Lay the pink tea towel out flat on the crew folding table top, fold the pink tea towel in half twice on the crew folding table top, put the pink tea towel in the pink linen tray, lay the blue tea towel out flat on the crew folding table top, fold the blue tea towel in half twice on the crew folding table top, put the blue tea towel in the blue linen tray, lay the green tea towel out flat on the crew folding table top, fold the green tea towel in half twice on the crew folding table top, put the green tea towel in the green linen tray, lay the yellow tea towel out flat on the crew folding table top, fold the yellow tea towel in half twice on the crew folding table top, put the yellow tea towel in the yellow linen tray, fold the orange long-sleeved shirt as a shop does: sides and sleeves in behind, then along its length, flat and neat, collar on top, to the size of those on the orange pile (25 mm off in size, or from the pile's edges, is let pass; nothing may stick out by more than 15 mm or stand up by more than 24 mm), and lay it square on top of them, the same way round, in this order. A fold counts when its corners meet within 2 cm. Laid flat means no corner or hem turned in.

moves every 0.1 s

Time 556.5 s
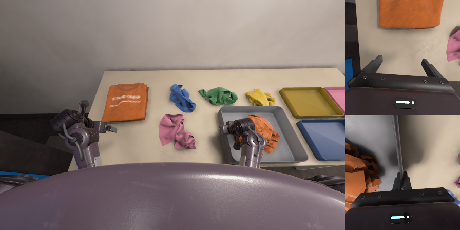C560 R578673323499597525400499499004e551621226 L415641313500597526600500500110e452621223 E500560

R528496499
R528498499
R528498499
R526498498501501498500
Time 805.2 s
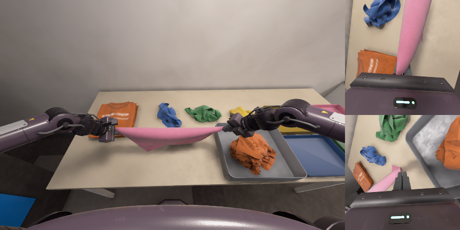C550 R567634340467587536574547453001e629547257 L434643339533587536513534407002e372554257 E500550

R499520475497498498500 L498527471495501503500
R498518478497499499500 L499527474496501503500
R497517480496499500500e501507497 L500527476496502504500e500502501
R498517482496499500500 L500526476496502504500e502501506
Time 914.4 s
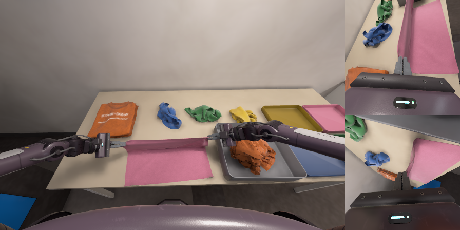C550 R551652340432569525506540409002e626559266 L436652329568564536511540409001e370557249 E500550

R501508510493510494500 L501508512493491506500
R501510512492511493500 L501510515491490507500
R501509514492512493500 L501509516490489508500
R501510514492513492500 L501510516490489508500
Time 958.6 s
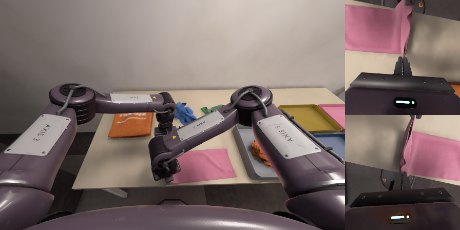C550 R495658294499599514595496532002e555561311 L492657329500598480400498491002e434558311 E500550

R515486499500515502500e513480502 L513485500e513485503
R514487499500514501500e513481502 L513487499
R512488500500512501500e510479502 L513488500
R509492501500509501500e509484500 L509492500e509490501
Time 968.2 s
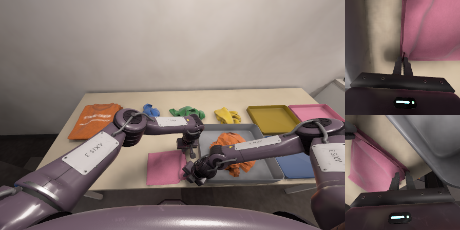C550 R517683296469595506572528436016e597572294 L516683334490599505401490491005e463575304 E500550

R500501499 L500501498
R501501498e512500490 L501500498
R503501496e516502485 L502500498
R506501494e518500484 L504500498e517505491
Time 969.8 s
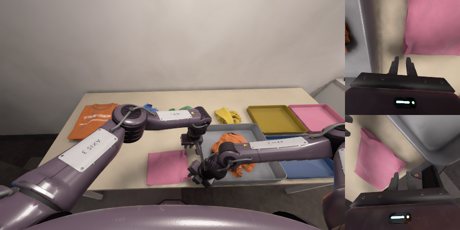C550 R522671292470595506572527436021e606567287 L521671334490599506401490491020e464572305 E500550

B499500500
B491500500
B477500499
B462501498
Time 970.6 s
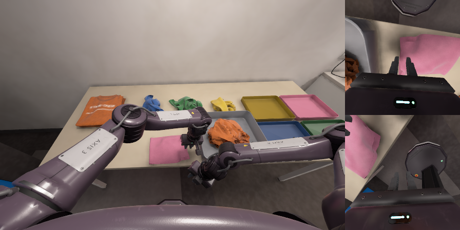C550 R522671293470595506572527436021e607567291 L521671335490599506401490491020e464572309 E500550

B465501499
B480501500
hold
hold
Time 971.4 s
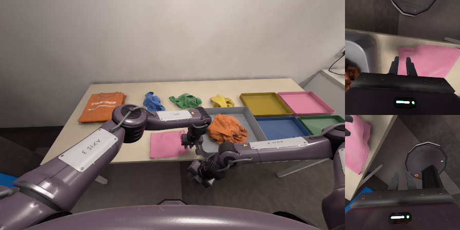C550 R522671292470595506572527436021e606567287 L521671334490599506401490491020e464572305 E500550

hold
hold
hold
hold
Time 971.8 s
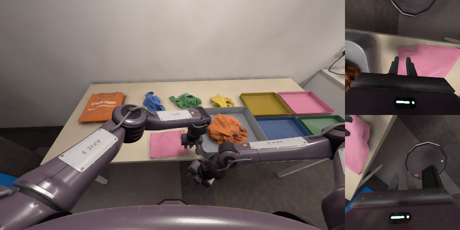C550 R522671292470595506572527436021e606567287 L521672334490599506401490491020e464572305 E500550

R498500501501502499500 L496499498501498499500
R497499504502504499503 L492499498502495498503
R496500508503507498500 L486499500502490498500
R495500513504509497496 L482499500503486497496
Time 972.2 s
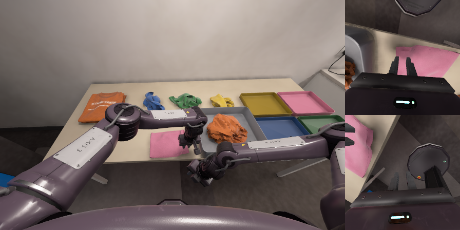C550 R521670294472595510569528433021e605568288 L518671335491599507402492483020e459572307 E500550

R495500516505511496500 L480498500504484496500
R496499517505512495494 L478498500504483495492
R496499516505512495500 L479498501504483495500
R496499517505513496492 L479498502504483495491
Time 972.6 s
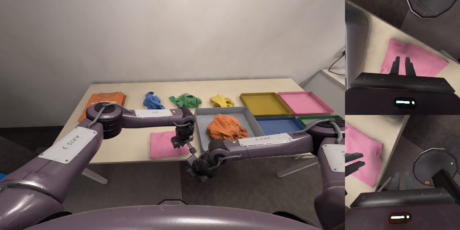C550 R520670303482596523556529423013e600570292 L509670335496599512410502456013e445573309 E500550

R497499517505513496500 L480498502504483495500
R497498516506512495500 L479499501504483496500
R496498516506512495500 L478499501504484496500
R496498515505512496497e489502507 L478499501504484495497
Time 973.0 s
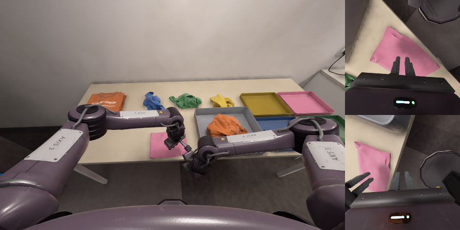C550 R520669309491594532544532416013e593574296 L501669336499599517423510437013e433574308 E500550

R496499516505512497506 L478500500504483495500
R496499516505511498507 L479500499505483495500
R495501515504510500500 L480502498506484495500
R494502514504508502500 L481505497507484494500
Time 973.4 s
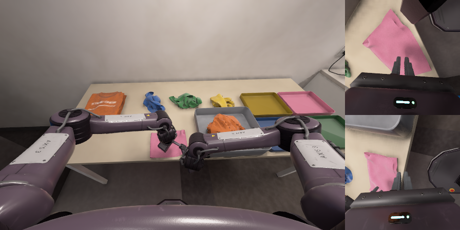C550 R518669318499592539529538412007e587576299 L492669336502597526445522419010e421576305 E500550

R494503514504507503500 L481506497507484494500
R493503513503507503500 L481505497507485494497
R493503513503508503500 L481505497507485494500e488503493
R493502513504508504503 L481505498507485494496e489503494
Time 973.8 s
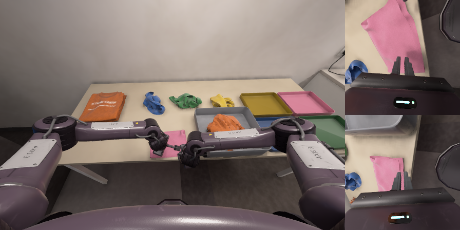C550 R516670324500590544517544412007e585579299 L484671335503593536468535412010e411578300 E500550

R493502513504507504503 L481506498507485494500e490505493
R493503514503507504493 L480506497507485494490
R493503513503507504500 L481505497507485494500
R494503511503507503500 L482506497507486495500
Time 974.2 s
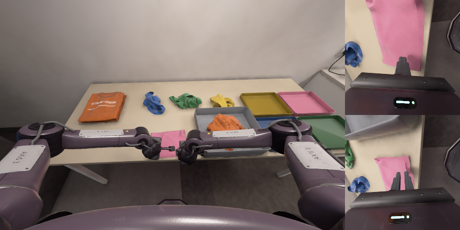C550 R514671330499587548504548413008e584580299 L476673334501589546492546412000e402579295 E500550

R496502507502505502500 L487505498505490496500
R497501504502503501500 L492503498503494498500
R498500502 L495502499
hold
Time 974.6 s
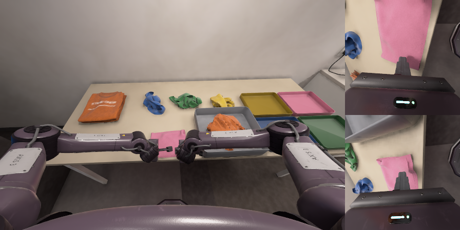C550 R513671332500586550500550414000e583581299 L474673334499587550501550413000e400580293 E500550

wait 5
R498500500
hold
hold
hold
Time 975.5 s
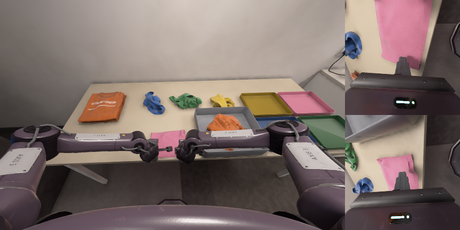C550 R513671332500586550500550414000e583581299 L474673334499587550500550413000e400580293 E500550

R499502501 L498503500
R499504504 L498505501
R498507510e504491502 L497507502
R498511515 L497509503
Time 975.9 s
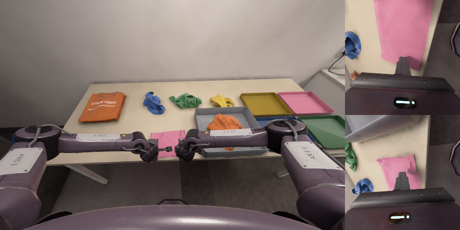C550 R513674336500586550500550414000e582581300 L473675335499587550500550413000e400580293 E500550

R499513517 L497511504
R500514516 L497513504
R500513514 L498512503
R500512511 L498511503
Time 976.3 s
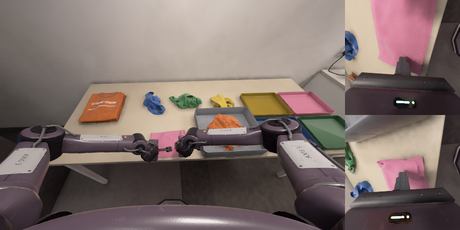C550 R513680343500586550500550414000e579581301 L473680337499587550500550413000e401581293 E500550

R499511507 L499510502501500499500
R499510503 L499509500
R499509500 L499508499
R499508500 L498508500
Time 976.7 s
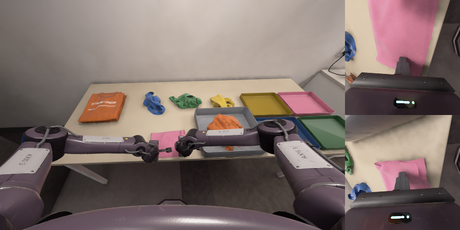C550 R513684344500586550500550414000e577582301 L473684338500586550501550414000e403582294 E500550

R499505500 L498506500
R499503500 L498505499
R499503500
hold
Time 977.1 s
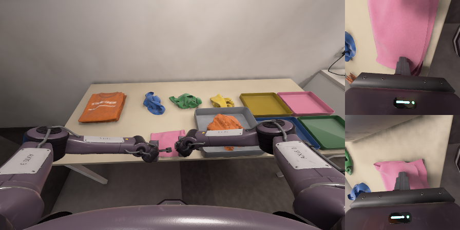C550 R513684345500586551500551414000e577583301 L473684338500586551501551414000e403583294 E500550

hold
R499503499
R499503498 L498504498
R499504495 L498504495
R499504491 L498504493
R499504487 L498504490
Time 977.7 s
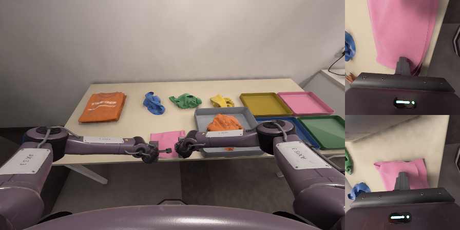C550 R513684343500586551500551414000e577583300 L473684337500586551501551414000e403583294 E500550

R500504485 L498504488
R500504483e509496499 L498504488
R500504483 L499504489
R499504484 L499504489e506503502
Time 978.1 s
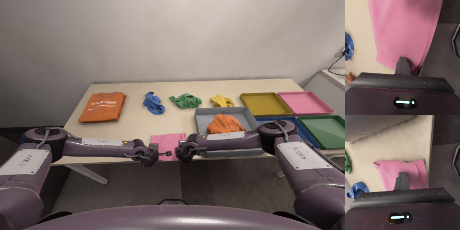C550 R513684338500586551500551414000e578583300 L473684333500586551501551414000e402583293 E500550

R499504485 L498503488e506503502
R498504484 L498503488499500500500
R499504483 L498503489
R499504483 L499504489
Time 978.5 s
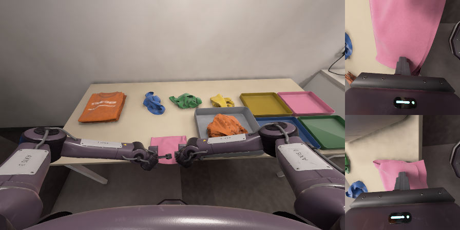C550 R513684332500586551500551414000e579584299 L473684329500586551501551414000e401583293 E500550

R499504485 L499504490
R499504489 L498504492
R500504492 L497504494
hold
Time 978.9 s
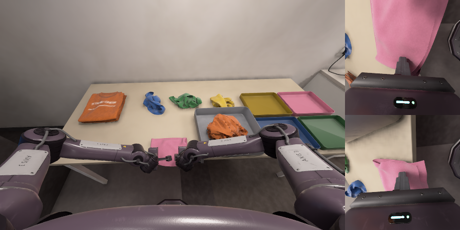C550 R512684329500586551500551414000e580585299 L473684327500586551501551414000e401583292 E500550

hold
L498504498
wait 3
R499504496 L498504497
hold
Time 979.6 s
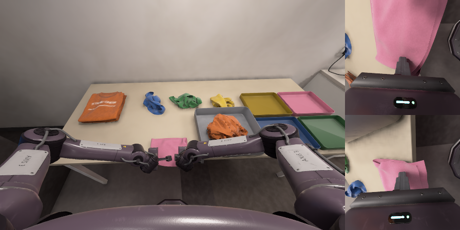C550 R512684329500586551500551414000e580585298 L473684327500586551501551414000e401583292 E500550

R499504495 L498504494
R500504494 L498505492
R500504492 L498505492
R500504492 L498505492
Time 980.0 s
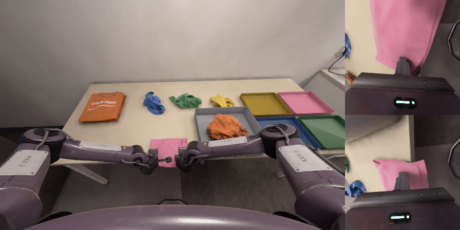C550 R513684328500586551500551414000e580585298 L473684325500586551501551414000e401583292 E500550

L498504493
R500504496
L498504497
hold
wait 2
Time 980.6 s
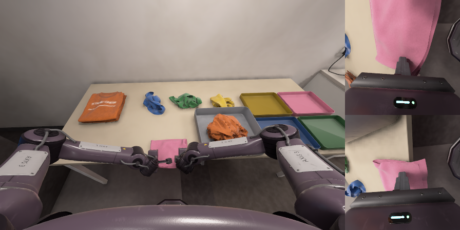C550 R513684327500586551500551414000e580586298 L473684324500586551501551414000e401583292 E500550

hold
R499501496500500500500 L497502497500500500500
R499498496501500500514 L497498497502500500514
R499492496503500500508 L497492497504500500508
R498487496506500500514 L497487495506500500514
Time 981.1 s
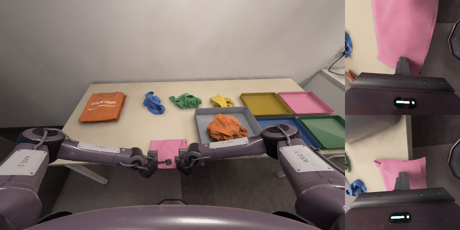C550 R513682325500585553500553415000e581585298 L473682323500585553501553415000e400582292 E500550

R499487492508500500500 L496488492508500500500
R501490487509500500517 L497491489509500500515
R504495483510500500500 L497496484510500500500
R506499480510500500500 L496499482510500500500
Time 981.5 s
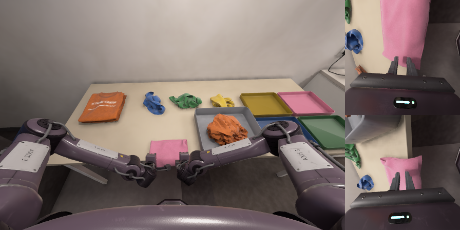C550 R514678321500577564500564423014e581582300 L472678318500577564501564423022e404576298 E500550

R504500487 L496501488e517500509
R501500496502500499500 Le497511494
R498501499 L497503497500500500500e487517486
Le487518485
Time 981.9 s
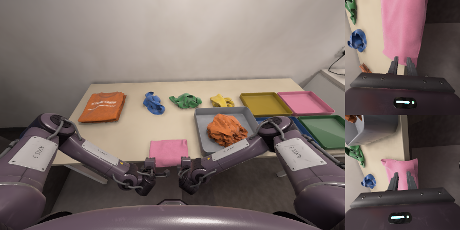C550 R515678317500574568501568426022e578581301 L471677316499574567501567426022e406577299 E500550

Le490517485
L499501499e492517486
Le493517485
Le494518485
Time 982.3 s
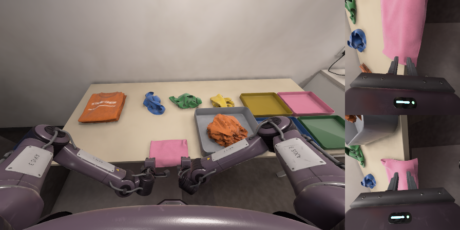C550 R515678317500574568501568426022e578581301 L471678316499574567501567426022e401583293 E500550

Le495519484
Le496520483
Le497519483
Le498519482
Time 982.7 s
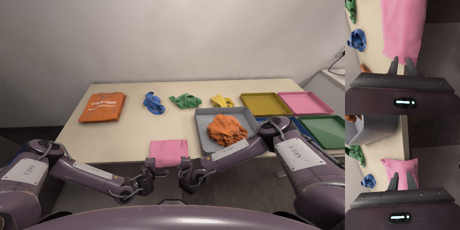C550 R515678317500574568501568426022e578581301 L471678316499574567501567426022e397590284 E500550

Le499519481
Le500519480
Le502519480
Le503519479
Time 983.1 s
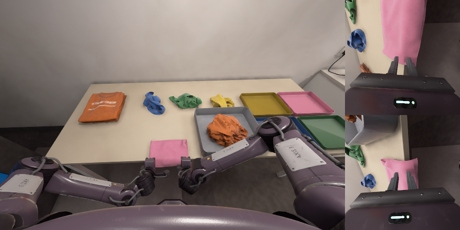C550 R515678317500574568501568426022e578581302 L471678315499574567501567426022e394597274 E500550

Le504519477
Le505518476
Le506518476
Le508518475
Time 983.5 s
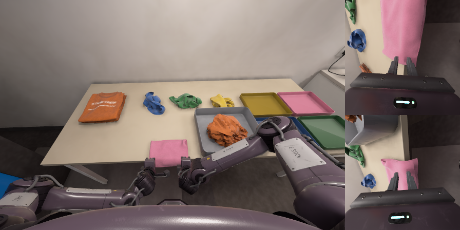C550 R515678317500574568501568426022e578581302 L471678315500574567501567426022e393604261 E500550

Le509518474
Le511517473
R499501496501500500509 L498501497502500500508e512515475
R503501487505500500500 L496502489506500500500e511511484
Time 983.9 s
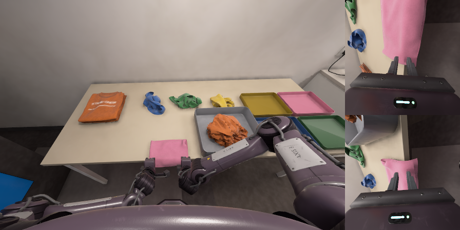C550 R515678317500573568500568427022e577581302 L471678315500574568501568426022e395609249 E500550

R506502479509500500518 L493503483510500500517
R508503478511500500500 L493504481511500500500
R509505480511500499527 L494505482511500500526
R508505484511500499500 L496506484511500500500e515512483
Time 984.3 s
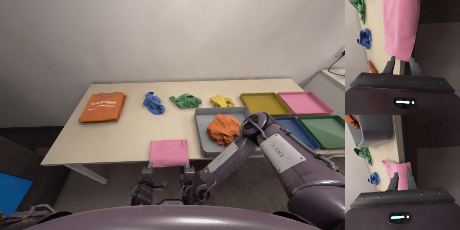C550 R520679308500562578501578438022e565581305 L469679308500563578501578437046e397611244 E500550

R505505487510500500528 L497506487510500500504e515512480
R502504492507500501500 L498505491508500500500e513509483
R501503495504500500500 L499503495505500500500e511507489
L498502498
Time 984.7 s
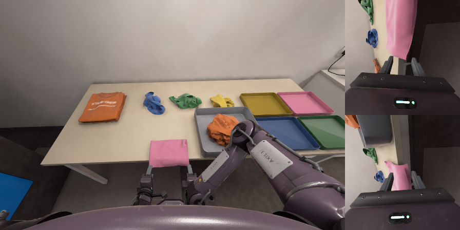C550 R521680305499554584500584446050e560588303 L468680304500554584500584446050e400613237 E500550

hold
hold
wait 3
R499501499
L500502500
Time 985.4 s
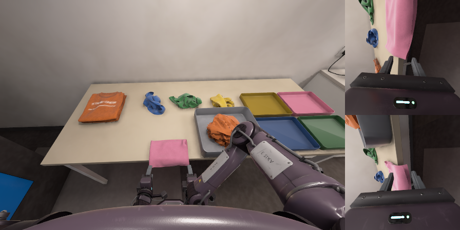C550 R521681305499553585500585447050e560588302 L468680304500553585500585447050e400613237 E500550

R499501499
L499501500
hold
hold
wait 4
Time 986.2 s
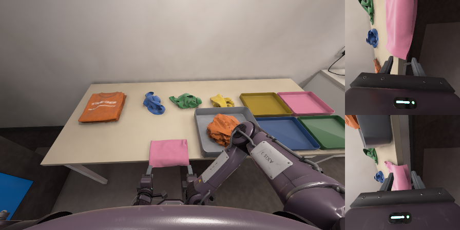C550 R522681305499553585500585447050e560588302 L468680304500553585500585447050e400613237 E500550

Re503500499
R499501499501500500500
Re505505496
Re507508494
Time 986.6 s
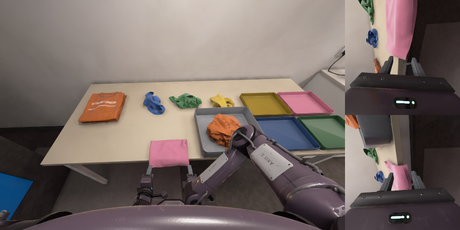C550 R522681305499553585500585447050e560591301 L468680304500553585500585447050e400613237 E500550

Re507507494
Re506507493
Re506508492
Re507509491
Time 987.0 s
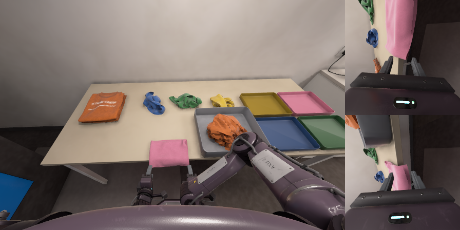C550 R522681305499553585500585447050e562596297 L468680304500553585500585447050e400613237 E500550

Re509510490
Re509508491
hold
hold
